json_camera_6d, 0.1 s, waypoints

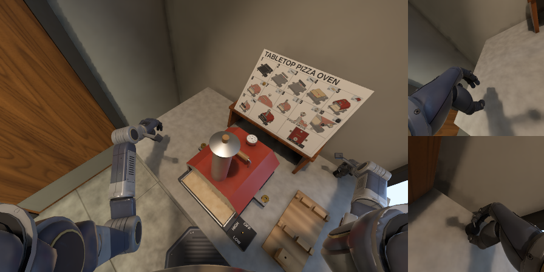R 681 185 781, 0 59 81, 73 -55 40, 28, tips 15 25 124, 24 67 125, 6 67 125, -10 40 60, -21 39 54. L -232 -11 777, 4 42 91, -17 90 -41, 39, tips 15 -20 124, 24 -74 125, 6 -74 125, -10 -41 66, -21 -39 59. Base. Head 0 53. Camera 761, 0 -59 -80
{"right": {"position": [0.681, 0.185, 0.781], "rotation": [-0.683, -0.588, 0.433, 0.730, -0.551, 0.404], "gripper": 0.028, "thumb": [0.015, 0.025, 0.124], "index": [0.024, 0.067, 0.125], "middle": [0.006, 0.067, 0.125], "ring": [-0.010, 0.040, 0.060], "little": [-0.021, 0.039, 0.054]}, "left": {"position": [-0.232, -0.011, 0.777], "rotation": [0.985, 0.140, -0.105, -0.171, 0.898, -0.405], "gripper": 0.039, "thumb": [0.015, -0.020, 0.124], "index": [0.024, -0.074, 0.125], "middle": [0.006, -0.074, 0.125], "ring": [-0.010, -0.041, 0.066], "little": [-0.021, -0.039, 0.059]}, "base": [0.000, 0.000, 0.000], "head": [0.001, 0.932]}

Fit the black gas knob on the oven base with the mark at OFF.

{"right": {"position": [0.681, 0.176, 0.768], "rotation": [-0.688, -0.580, 0.437, 0.726, -0.553, 0.408], "gripper": 0.013, "thumb": [0.017, 0.051, 0.116], "index": [0.022, 0.053, 0.122], "middle": [0.006, 0.056, 0.121], "ring": [-0.010, 0.041, 0.057], "little": [-0.021, 0.041, 0.052]}, "left": {"position": [-0.232, -0.011, 0.777], "rotation": [0.985, 0.140, -0.106, -0.171, 0.897, -0.407], "gripper": 0.039, "thumb": [0.017, -0.019, 0.124], "index": [0.024, -0.073, 0.125], "middle": [0.006, -0.073, 0.125], "ring": [-0.010, -0.041, 0.065], "little": [-0.021, -0.039, 0.059]}, "base": [0.000, -0.001, 0.001], "head": [0.016, 0.925]}
